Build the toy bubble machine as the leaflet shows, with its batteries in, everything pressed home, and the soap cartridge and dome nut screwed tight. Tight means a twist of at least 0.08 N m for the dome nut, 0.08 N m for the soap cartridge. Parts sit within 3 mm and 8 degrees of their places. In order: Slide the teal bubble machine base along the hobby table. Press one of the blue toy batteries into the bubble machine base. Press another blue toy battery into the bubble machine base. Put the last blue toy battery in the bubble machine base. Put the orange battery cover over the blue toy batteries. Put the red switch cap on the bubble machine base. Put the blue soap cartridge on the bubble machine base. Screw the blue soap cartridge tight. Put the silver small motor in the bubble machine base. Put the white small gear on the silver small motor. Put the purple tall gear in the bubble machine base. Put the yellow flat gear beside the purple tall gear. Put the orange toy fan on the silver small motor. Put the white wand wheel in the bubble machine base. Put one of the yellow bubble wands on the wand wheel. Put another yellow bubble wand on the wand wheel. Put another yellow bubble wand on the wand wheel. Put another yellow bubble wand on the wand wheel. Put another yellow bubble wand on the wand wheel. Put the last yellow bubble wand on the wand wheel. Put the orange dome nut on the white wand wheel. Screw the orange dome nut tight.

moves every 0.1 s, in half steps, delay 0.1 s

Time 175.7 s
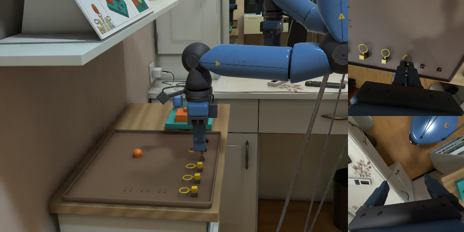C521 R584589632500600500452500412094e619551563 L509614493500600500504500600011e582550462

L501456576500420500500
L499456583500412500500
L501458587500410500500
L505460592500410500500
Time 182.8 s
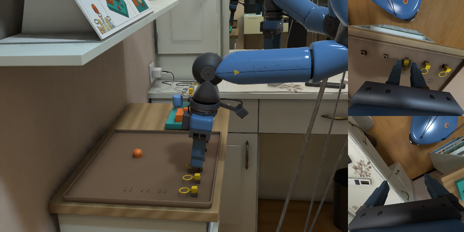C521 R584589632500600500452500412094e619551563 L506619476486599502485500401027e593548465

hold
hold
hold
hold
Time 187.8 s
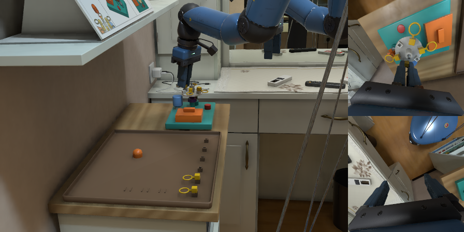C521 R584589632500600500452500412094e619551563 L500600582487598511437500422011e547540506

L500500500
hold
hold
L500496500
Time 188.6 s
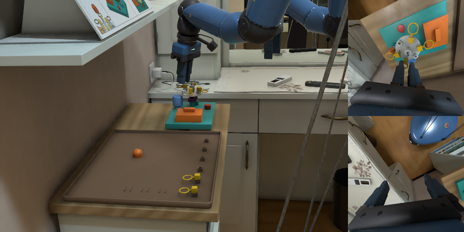C521 R584589632500600500452500412094e619551563 L500595581487598511437500422015e547541505

L500482426497490499500
L497494401497488497500
L499504388496486495500
L501510383496484495500
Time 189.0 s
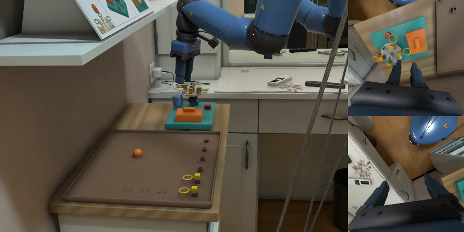C521 R584589632500600500452500412094e619551563 L500592561488599508445501417027e552547491

L505516382496484495500
L508518383497484497500
L508518383497484497500
L505520382496484495500
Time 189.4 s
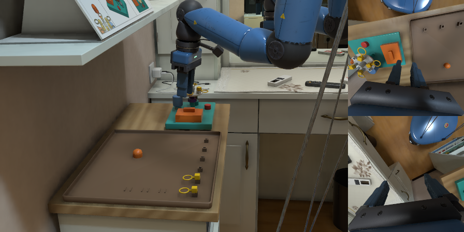C521 R584589632500600500452500412094e619551563 L501595538490599506454501411027e559550479

L505522380496484495500
L506522379496484495500
L506524377496484495500
L506526377496484495500
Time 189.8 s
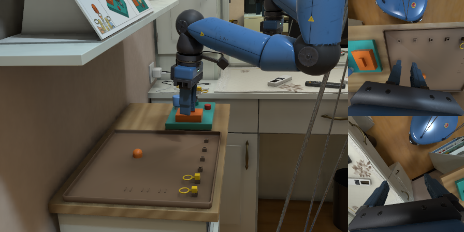C521 R584589632500600500452500412094e619551563 L502600512494600503465501406027e570551467

L504528384497486497500
L502528389497486497500
L503532387496486495500
L502536385496486495500
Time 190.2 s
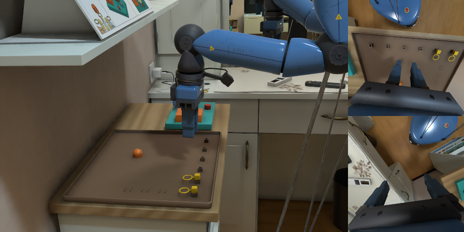C521 R584589632500600500452500412094e619551563 L503605486497600502475501403027e581550464

L502534396497488497500
L504530414497490499500
L502528440497494499500
L504524463497496499500
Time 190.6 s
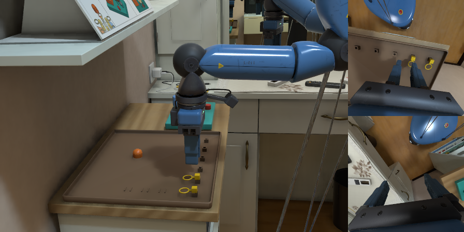C521 R584589632500600500452500412094e619551563 L504613465500600501484501401027e584550469

L502512480
hold
hold
hold
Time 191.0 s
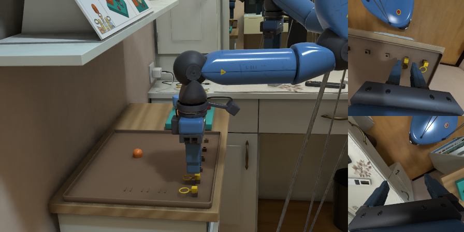C521 R584589632500600500452500412094e619551563 L504615462500600500485500401027e584550470

hold
L500510500
L500520500
L500524500
L500520500500500500473
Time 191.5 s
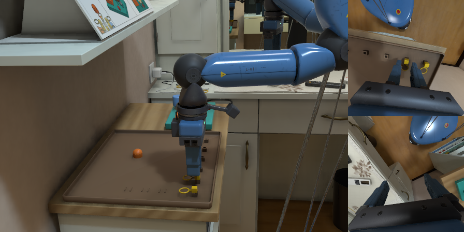C521 R584589632500600500452500412094e619551563 L504617462500600500485500401027e584550470

L500512500
hold
hold
hold
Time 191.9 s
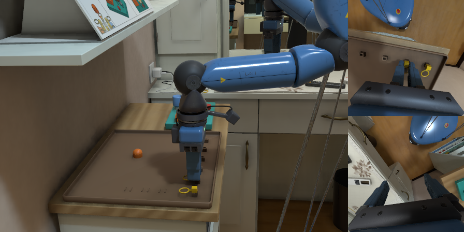C521 R584589632500600500452500412094e619551563 L504620462500600500485500401012e583550470

hold
L500498500
L500486500
L500474506500504500500
L502470523502514499500
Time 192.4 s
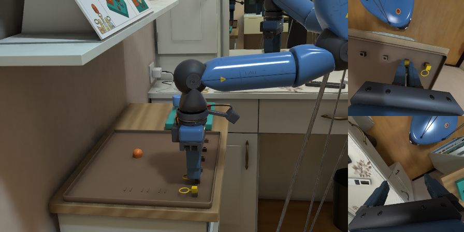C521 R584589632500600500452500412094e619551563 L504619462500600500485500401011e584550470

L504472543502526499500
L505468570500542500500
L506462595501556502500
L509462609503568501500
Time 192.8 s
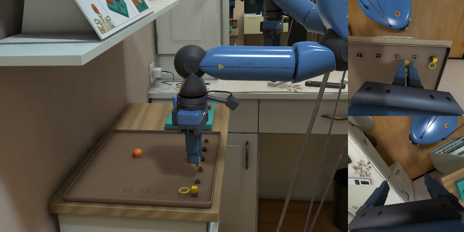C521 R584589632500600500452500412094e619551563 L505611475500600500460500408011e585550466

L511462617502576499500
L512464619502580499500
L512464619504584499500
L513466621504588499500
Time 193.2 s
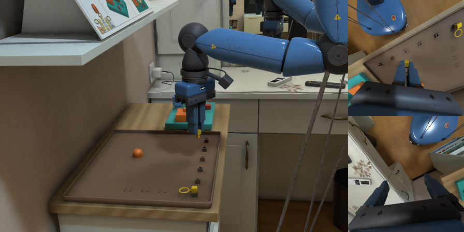C521 R584589632500600500452500412094e619551563 L508603500499600500417499445011e578551463

L509466624504588499500
L508466626504588499500
L508468624502588499500
L508472624502586499500
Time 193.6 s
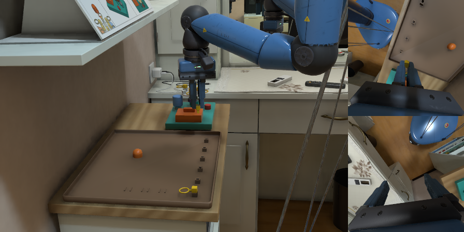C521 R584589632500600500452500412094e619551563 L510596523500600502400500500011e568551469

L506476627502584499500
L508480626502578499500
L512486625504574499500
L513492623504570499500
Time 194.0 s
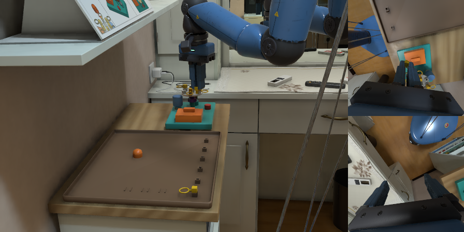C521 R584589632500600500452500412094e619551563 L512591550502600501419501559011e556549486

L512498614502562499500
L512508593502550499500
L507518568502536499500
L503522539502520499500
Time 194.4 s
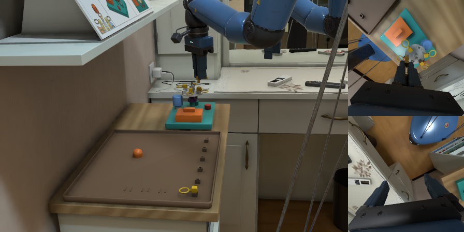C521 R584589632500600500452500412094e619551563 L515591574503600501454501589011e550542504

L502522516503508501500
L501514504
hold
hold
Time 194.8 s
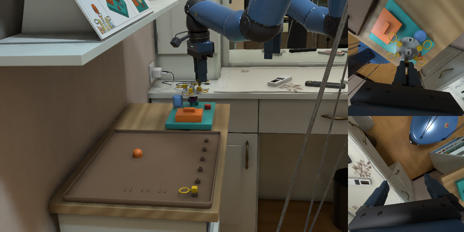C521 R584589632500600500452500412094e619551563 L515596580503600501463500593011e549540507

hold
hold
hold
hold
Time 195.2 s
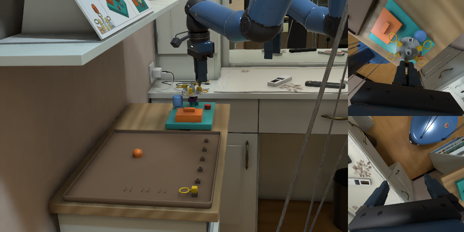C521 R584589632500600500452500412094e619551563 L515596580503600501463500593011e549540507

L499504498500504500500
L500508500498506501500
L500510500
L501512502
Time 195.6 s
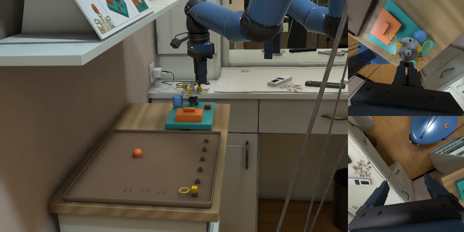C521 R584589632500600500452500412094e619551563 L515597580503600501465500594011e549540507

L501512502
L500512500
L500516500
L500512500
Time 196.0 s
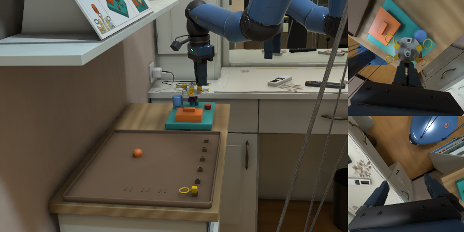C521 R584589632500600500452500412094e619551563 L515599580503600500466501594011e549540508

L500506500
hold
hold
hold
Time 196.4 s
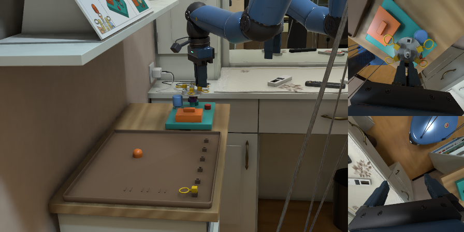C521 R584589632500600500452500412094e619551563 L515600580503600501466500594011e549540508

L500502500499498498500
L500500500499496498514
L500498500500496500504
hold
hold
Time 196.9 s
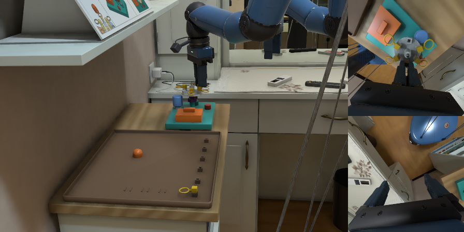C521 R584589632500600500452500412094e619551563 L515600580503600500464501593011e549540508

hold
hold
L500498500
L499488498
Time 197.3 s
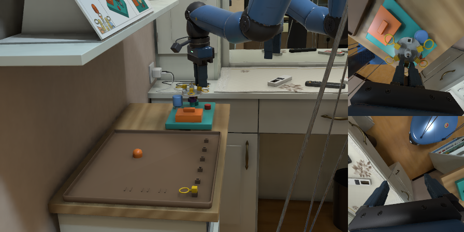C521 R584589632500600500452500412094e619551563 L515600580503600500463501593015e549540508

L499478492502496499512
L500478477502486499500
L500484458501474497500
L499492430501460497500
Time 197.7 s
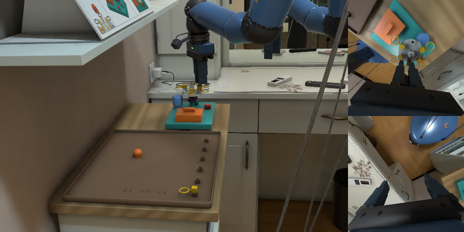C521 R584589632500600500452500412094e619551563 L515596577503600502457500590015e549541505

L497498408499446498500
L495504389499438498500
L493506382501434497500
L490510381501432497500
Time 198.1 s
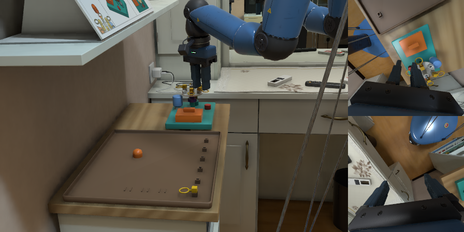C521 R584589632500600500452500412094e619551563 L514596556504600504424500565027e555548490

L491512382502432499500
L491514382502432499500
L491516382502434499500
L489520383502434499500
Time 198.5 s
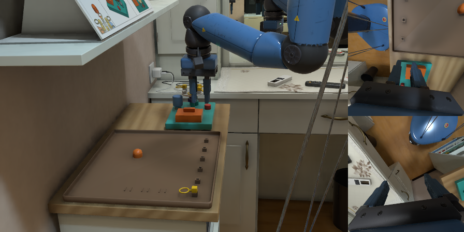C521 R584589632500600500452500412094e619551563 L512598530502600508402500519027e566551471

L485524384500434500500
L482524383500434500500
L482524383501434502500
L484524383501434502500
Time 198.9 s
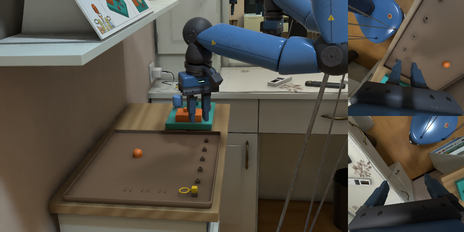C521 R584589632500600500452500412094e619551563 L509603504498599510405501469027e579550462

L486522380501436502500
L485524378499434503500
L486522399499444503500
L492512446499470503500
